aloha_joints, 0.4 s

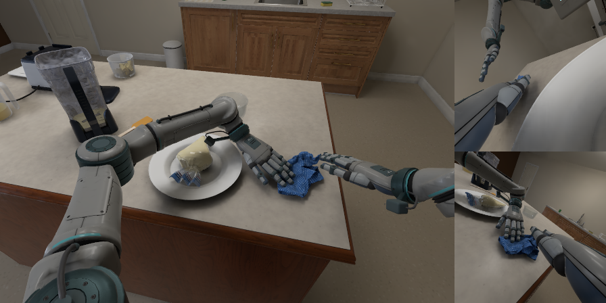R joints 141 12 26 99 -149 28 99, 551 35 968, -5 26 -96, 59 79 18, 26, tips 55 104 74, 27 140 92, 5 150 96, -18 141 93, -40 121 80. L joints 81 59 92 72 -13 -95 -62, 549 248 883, -1 -24 -97, 8 97 -24, 26, tips 56 -104 74, 27 -141 91, 4 -149 97, -18 -142 92, -39 -121 81. Torso joints 757. Camera 117 49 1419, 59 44 -68, 59 -81 0
[1.417, 1.030, 1.606, 1.252, -0.222, -1.652, -1.079, 0.28, 0.056, -0.104, 0.074, 0.027, -0.141, 0.091, 0.004, -0.149, 0.097, -0.018, -0.142, 0.092, -0.039, -0.121, 0.081, 2.463, 0.205, 0.453, 1.722, -2.596, 0.481, 1.721, 0.28, 0.055, 0.104, 0.074, 0.027, 0.140, 0.092, 0.005, 0.150, 0.096, -0.018, 0.141, 0.093, -0.040, 0.121, 0.080, 0.757]

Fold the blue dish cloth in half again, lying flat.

[1.416, 1.030, 1.606, 1.252, -0.222, -1.651, -1.080, 0.29, 0.056, -0.104, 0.074, 0.027, -0.141, 0.091, 0.004, -0.149, 0.097, -0.018, -0.143, 0.092, -0.040, -0.120, 0.081, 2.552, -0.006, 0.366, 1.670, -2.443, 0.467, 2.026, 0.27, 0.055, 0.104, 0.074, 0.027, 0.140, 0.092, 0.005, 0.150, 0.096, -0.017, 0.142, 0.093, -0.039, 0.121, 0.080, 0.757]
